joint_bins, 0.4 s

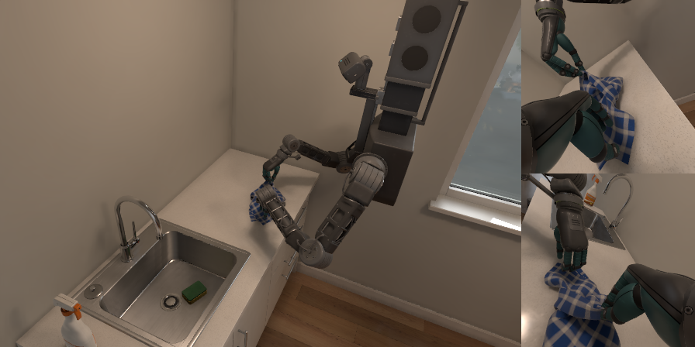R joints 23 16 -32 109 34 -81 -8, 501 -38 1040, 1 0 -100, 65 76 0, 0, tips 13 38 125, 18 51 126, 4 51 125, -12 47 122. L joints 15 39 -33 110 61 -64 -39, 452 128 964, 7 -2 -100, -29 95 -4, 32, tips 15 -24 124, 21 -70 126, 4 -70 126, -12 -71 122. Torso joints 582. Base. Camera 16 1363 2060, 30 -78 -55, -91 -40 6

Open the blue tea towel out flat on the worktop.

128 128 128 128 128 128 128 1 128 128 128 128 128 128 128 128 128 128 128 128 126 124 123 112 132 136 110 85 128 128 128 128 128 128 128 128 128 128 128 128 128 128 128 128
